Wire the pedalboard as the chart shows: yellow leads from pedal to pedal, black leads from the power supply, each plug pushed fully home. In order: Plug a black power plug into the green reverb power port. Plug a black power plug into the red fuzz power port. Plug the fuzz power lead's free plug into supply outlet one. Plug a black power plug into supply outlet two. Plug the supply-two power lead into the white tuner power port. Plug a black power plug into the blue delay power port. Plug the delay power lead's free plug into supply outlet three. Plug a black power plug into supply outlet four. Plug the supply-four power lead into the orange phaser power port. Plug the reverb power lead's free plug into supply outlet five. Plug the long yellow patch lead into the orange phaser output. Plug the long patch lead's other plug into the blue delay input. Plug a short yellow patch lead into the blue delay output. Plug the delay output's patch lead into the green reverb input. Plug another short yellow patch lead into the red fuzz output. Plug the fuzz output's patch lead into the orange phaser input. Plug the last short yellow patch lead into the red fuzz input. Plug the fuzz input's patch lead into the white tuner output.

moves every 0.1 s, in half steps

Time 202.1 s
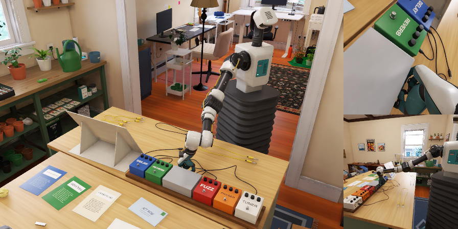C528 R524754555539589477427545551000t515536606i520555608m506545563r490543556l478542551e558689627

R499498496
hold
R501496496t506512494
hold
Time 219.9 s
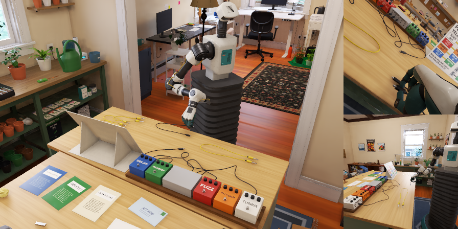C528 R530751669500600500452500412001t518535606i519556608m506545563r490543556l478541551e503713761

R489480467500512500500
R481472452498516499500
R476462441499522498500
R470458434499526498500
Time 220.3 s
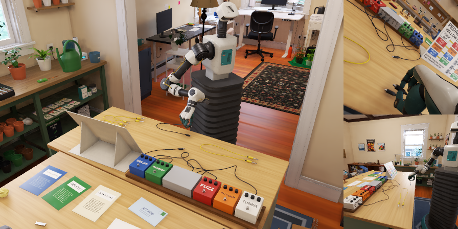C528 R526745660502600499442500418001t519535606i519556608m506545563r490543556l478541551e495709749

R468458434499530498500
R468464438499530498500
R469476445499530498500
R466486452499530498500
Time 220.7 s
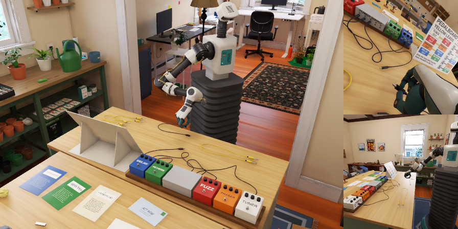C528 R519739649503600498429501430001t519535606i519556608m506545563r490543556l478541551e485699731

R465494458499532496500
R463496462497534495500
R465498464497534495500
R465498464499534496500
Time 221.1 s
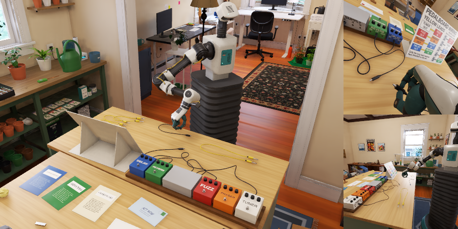C528 R512738642506600495415503448001t519535606i519556608m506545563r490543556l478541551e482692722

R465498464499532496500
R462500466499532496500
R462500466499532496500
R462500466499534496500
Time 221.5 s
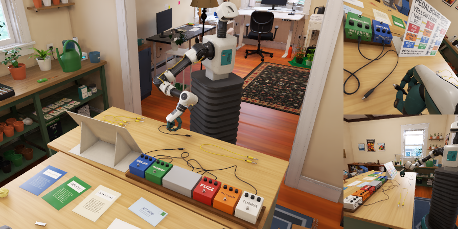C528 R504737635509599494405506468001t519535606i519556608m506545563r490543556l478541551e483691717

R467500469499530498500
R473500473499526498500
R481500480499518498500
R487500488498512499500
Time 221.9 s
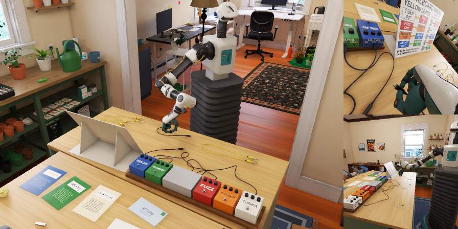C528 R498737629510599491401509486001t519535606i519556608m506545563r490543556l478541551e487694712

R495500494
R500500500500502500500
hold
hold
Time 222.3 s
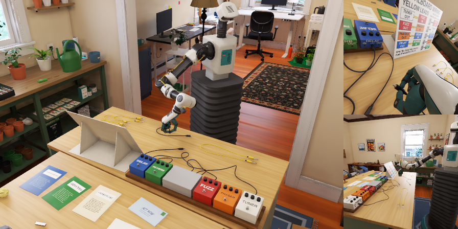C528 R497736629510599491401509488001t519535606i519556608m506545563r490543556l478541551e487694712

hold
B502500500
B507502500
B515504500
B524507501
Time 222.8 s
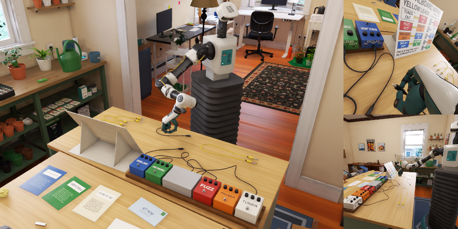C528 R497736628510599491401509488001t519535606i519556608m506545563r490543556l478541551e489694710

B533509501
R509504492 B539511501
B544512501
B548513501
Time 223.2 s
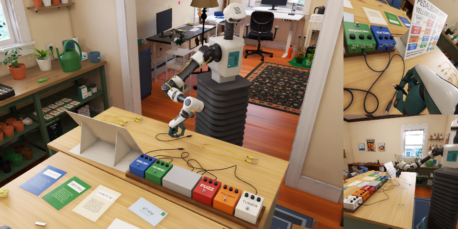C528 R510736614510599491401509488001t519535606i519556608m506545563r490543556l478541551e500695697

B551513501
B552514502
B552514502
B550513501
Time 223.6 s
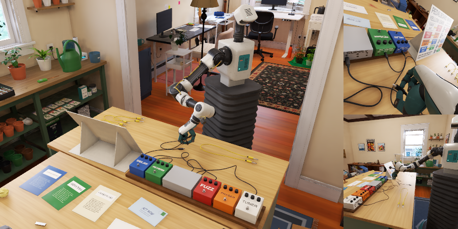C528 R524736597510599491401509487001t519535606i519556608m506545563r490543556l478541551e514694680

B547512501
B542511501
B536510501
B529508501
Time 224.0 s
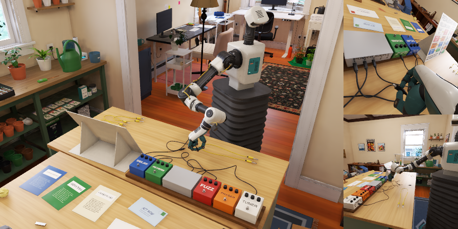C528 R536737582510599491401509487001t519535606i519556608m506545563r490543556l478541551e525694666

B521506501
B512503500
hold
hold
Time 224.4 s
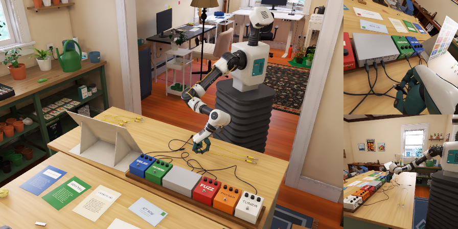C528 R540737578510599491401509487001t519535606i519556608m506545563r490543556l478541551e529694661

hold
hold
hold
Rt500507498
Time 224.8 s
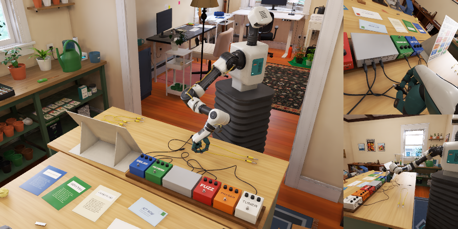C528 R540736578510599491401509487001t519535606i519556608m506545563r490543556l478541551e530694661

hold
hold
hold
R500502500501502498500t501508496i502492495
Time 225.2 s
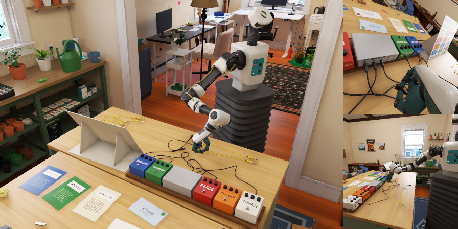C528 R540736578510599491401509487001t518535607i519556608m506545563r490543556l478541551e530694661

R497506497501506496500t501509495i502490494
R490510493502514494500t501510495
R484516491501518490500
R476520489502524488500
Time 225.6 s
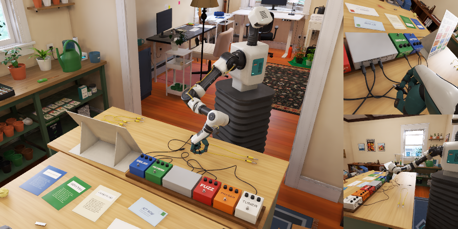C528 R538738577514599491401513494000t518535606i519556608m506545563r490543556l478541551e530694660

R473522486502528486500
R474524484503530484500
R475524486505528485500
R473524486504528487500
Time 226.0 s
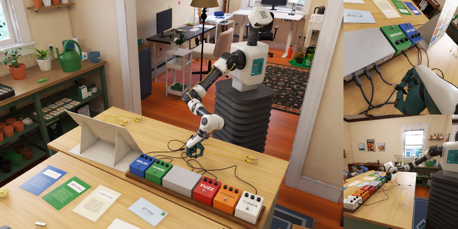C528 R533742574522597490404523514000t518535606i519556608m506545563r490543556l478541551e532694656

R472524488504528487500
R472524488502528486500
R472524488503530484500
R472524481501528484500
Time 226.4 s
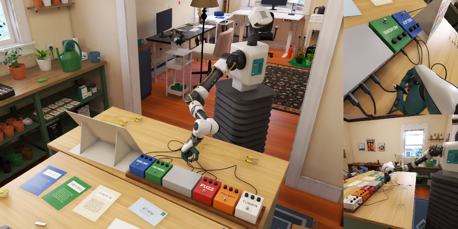C528 R528746571529595488410531530000t518535606i519556608m506545563r490543556l478541551e536694651

R474526475498526485500
R475528472496522486500
R481526473494518486500
R485520479495514490500
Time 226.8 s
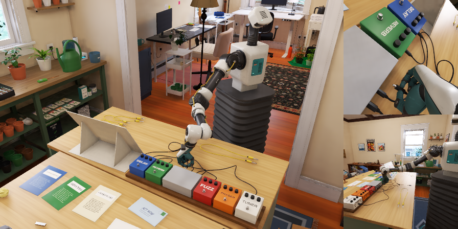C528 R522752565537591480421542545000t518535606i519556608m506545563r490543556l478541551e542694644

R491512487495508494500
R497506495
R500500500498502499500
R501500502
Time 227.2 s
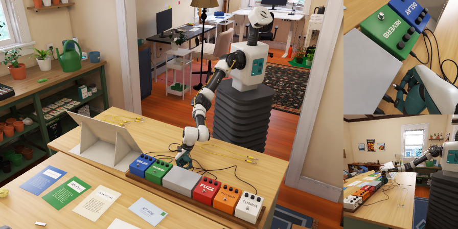C528 R521754563539589477425546547000t518535606i519556608m506545563r490543556l478541551e544694642

hold
hold
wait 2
R499498504
hold
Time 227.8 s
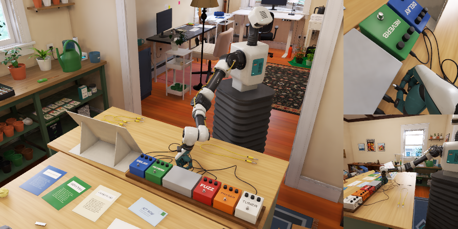C528 R521753563539589477425546547000t518535606i519556608m506545563r490543556l478541551e544694642

hold
hold
R502500501
R501500496
R502500494
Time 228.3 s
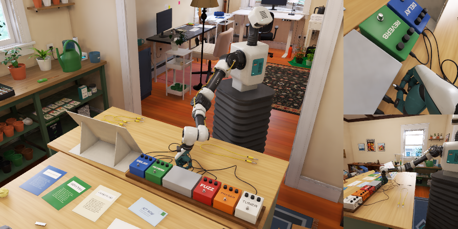C528 R521753563539589477425546547000t518535606i519556608m506545563r490543556l478541551e544693641

R502502492
R500502494
R499502496
R499500498
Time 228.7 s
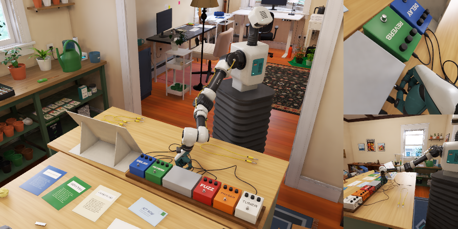C528 R520754561539589477425546547000t518535606i519556608m506545563r490543556l478541551e547693639

R499500498
R499498498
R499500498499500502500
R499500498
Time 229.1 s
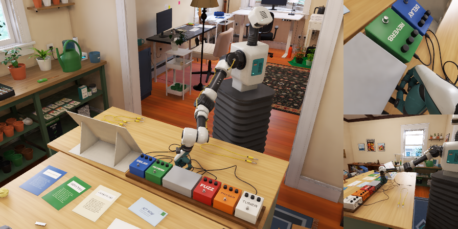C528 R520754560539589477425545548000t518535606i519556608m506545563r490543556l478541551e548692637

R499500496
hold
hold
hold
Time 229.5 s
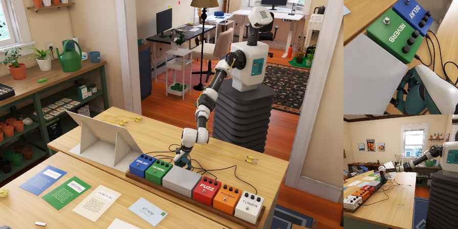C528 R519754559539589477424545547000t518535606i519556608m506545563r490543556l478541551e550691635

hold
R501498498t501511495i502488493
R501498496t502512494i503488492
R499498496
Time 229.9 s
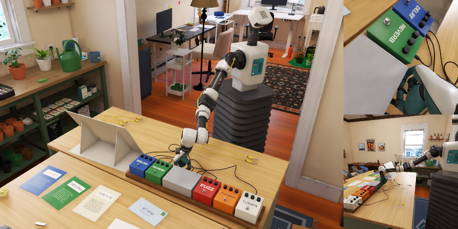C528 R519754559539589477425545548000t518536606i519556608m506545563r490543556l478541551e550691635

R500498494i500487492
hold
R500500494
hold
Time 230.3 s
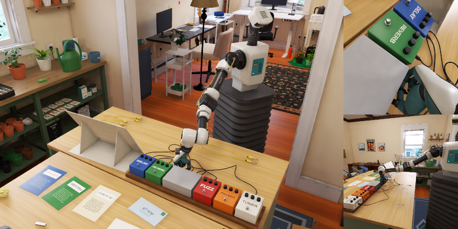C528 R519754558539589477425545548000t517536606i519556608m506545563r490543556l478541551e552690633

R500498492
R500498494
R500498494
hold
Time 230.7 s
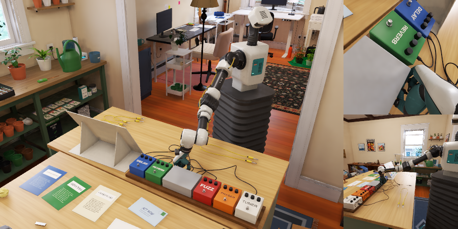C528 R518754558539589477425545548000t517536606i519556608m506545563r490543556l478541551e553689631

hold
hold
R501496498t502508497i501490494
R502496499t503505498i501491495
R504496501t502504499i501493496
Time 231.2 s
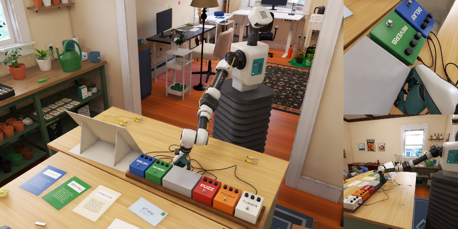C528 R518754558539589477425545548000t517536606i518557608m506545563r490543556l478541551e553689631

R503498503t502503499i501494496
R505498506t502502499i501495497r500500501
R505498506t501502499i501496498m500500501l500500501
R505498506m500499502r500499502l501500502
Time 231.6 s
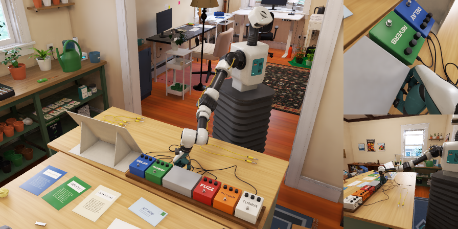C528 R518754558539589477424545547001t518535607i518557608m506545563r490543556l478541551e552690633

R505498506t500502499m500499503r500499503l501499502
R507498506i500497498m500499503r500499503l501499502
R506500508m500500503l500499502
R506500508m500500503r500499502
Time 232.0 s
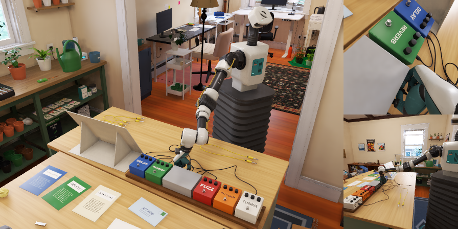C528 R519753558539589477424545547001t518535607i518557608m506544566r490542559l479540554e551691634

Rt500501499l500500502
R504500507
Rm500500501r500500501
Rm500500501
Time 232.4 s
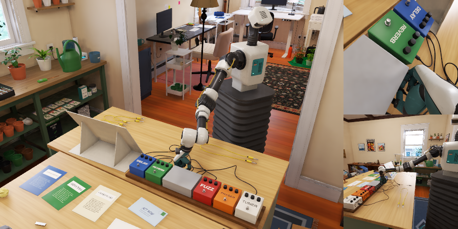C528 R519753559539589477424545547001t519534606i518557608m506544569r490541561l478540556e550691635

hold
Rm500500501
Ri500499500
Rt500500501i500500501m500500499
Rt500498500i500502500m500500499
Rt500495500i499504499
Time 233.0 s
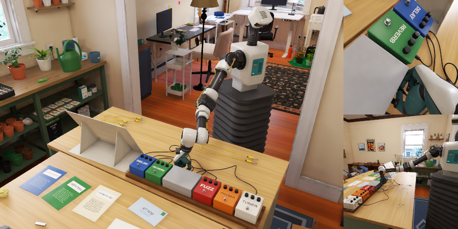C528 R519753559539589477424545547002t519534607i518558609m507544569r490541561l478540556e550691635

Rt500492500i499508499m500500502r500500501l500500501
Rt499495500r500500502l500500502
Rt499498500m500499503r500499503l500499503
Rm500500504r500499503
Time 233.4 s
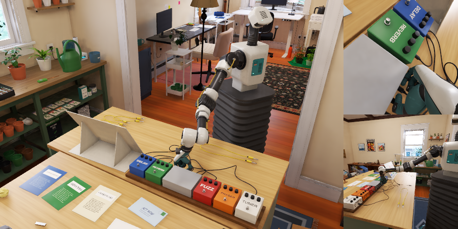C528 R519754559539589477424545547012t518528607i517565608m506543571r490541563l478540558e550691635

R503496505500498500500r500500502
R502492509r500500502
R502482513501496504500r500500501l501500501
R506472516502492507500
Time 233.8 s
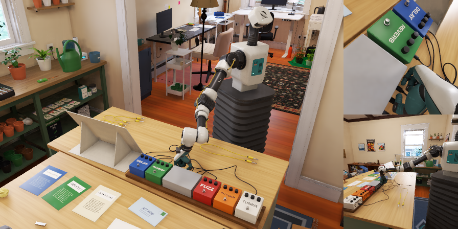C528 R519752560539589478424545547012t518528606i517566608m507543574r490540566l478539559e548692637

R515466519503486511500
R523464520506482514500
R531468516507478519500
R536472511508474521500
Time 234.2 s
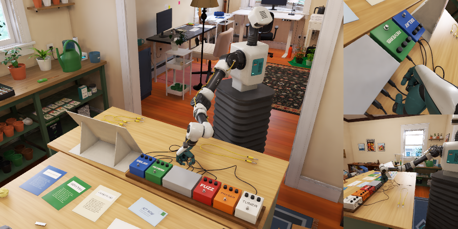C528 R522746563533593483416537540012t518528606i517566608m507543574r490540566l479539560e544694642

R541480508508470521500
R544484507508470521500
R546488508505468518500
R546490508504466516500
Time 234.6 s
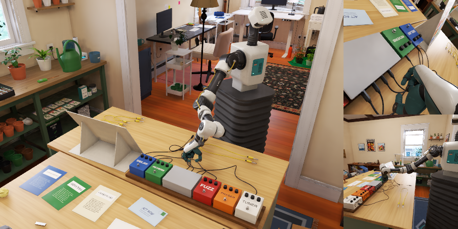C528 R530742565520598495405521521012t518528606i517566608m507543574r490540566l479539560e548699644

R545494511500464513500
R544496513499462510500
R543498515498462506500
R544498513498460506500
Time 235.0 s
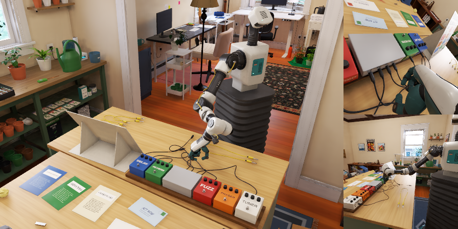C528 R538741567513599499401513496012t518528606i517566608m507543574r490540566l479539560e548704649

R544500513499460504500
R544498513499460504500
R544498513497462503500
R544500513497460503500
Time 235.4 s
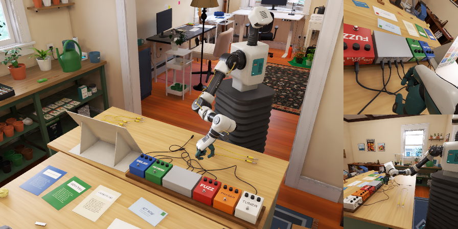C528 R546740570510599501405510470012t518528606i517566608m507543574r490540566l479539560e547707655

R544500513497460503500
R544500513499460504500
R546500514498460506500
R546500514496460505500
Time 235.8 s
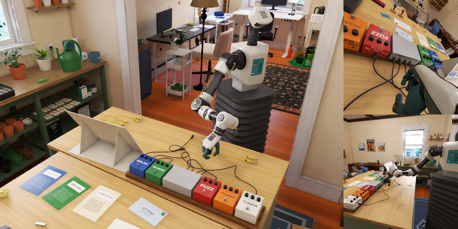C528 R555740572507600502417507445012t518528606i517566608m507543574r490540566l479539560e546709660

R544498513497460503500
R544500513497462503500
R534500510499470504500
R521502506499482502500
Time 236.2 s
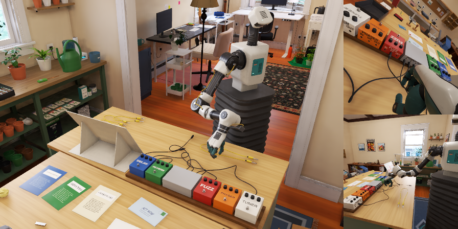C528 R562740575504600501433503426012t518528606i517566608m507543574r490540566l479539560e546711665

hold
hold
hold
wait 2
R504502499
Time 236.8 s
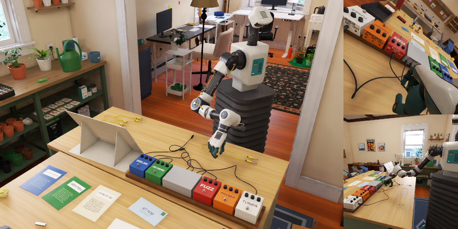C528 R563740575504600502435503424012t518528606i517566608m507543574r490540566l479539560e546711665

R504504499
hold
R502502501
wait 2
R517500505499486502500
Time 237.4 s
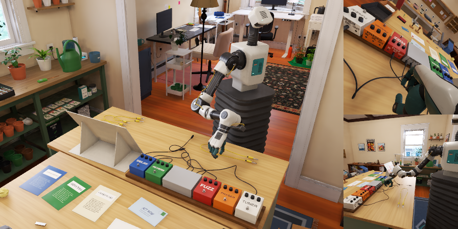C528 R563740575504600502435504424012t518528606i517566608m507543574r490540566l479539560e546712665

R534500512497470503500
R545502518497460503500
R545502518497460503500
R543504517499460502500
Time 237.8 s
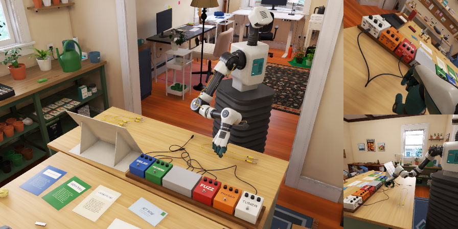C528 R570740578501600501454501411012t518528606i517566608m507543574r490540566l479539560e546713669

R542506519499460502500
R542508521500460500500
R543510523498460499500
R541510525498460499500
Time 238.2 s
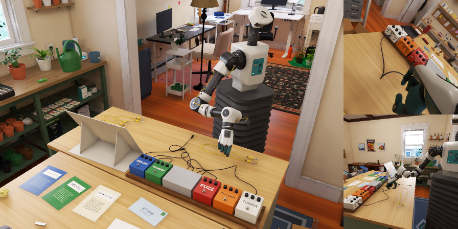C528 R578741581500600500480500402012t518528606i517566608m507543574r490540566l479539560e544713674

R540512527500460500500
R541512525500460500500
R541514525500460500500
R542512525501460498500
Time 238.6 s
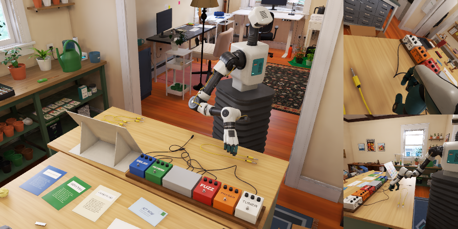C528 R585743586500600500507500400012t518528606i517566608m507543574r490540566l479539560e543713678

R542512527501460498500
R541510525500460500500
R541512525500460500500
R541512523500460500500
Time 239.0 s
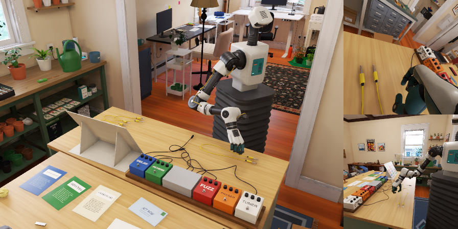C528 R593745591500600500534500406012t518528606i517566608m507543574r490540566l479539560e543714681

R541512523500460500500
R541512525500460500500
R541512525501460498500
R541512525501460498500
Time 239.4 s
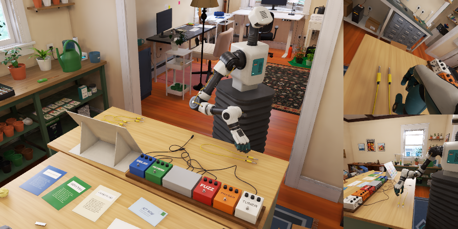C528 R600747596500600500558500419012t518528606i517566608m507543574r490540566l479539560e545715682

R541512523500460500500
R542512525500460500500
R541512523500460500500
R537512522500464500500
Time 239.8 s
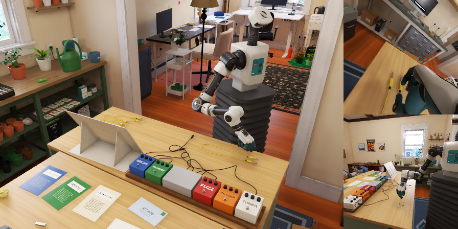C528 R607748600500600500576500435012t518528606i517566608m507543574r490540566l479539560e549718682

R532512520500470500500
R524508516500478500500
R516504509502486501500
hold
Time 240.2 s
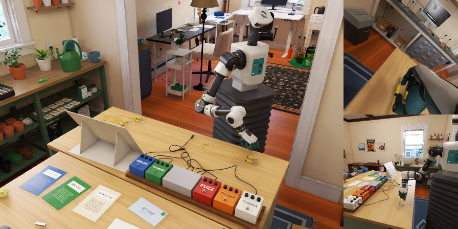C528 R612750604500600500587500451012t518528606i517566608m507543574r490540566l479539560e554720682

R504504501501498498500
hold
R502502501500500500500
hold
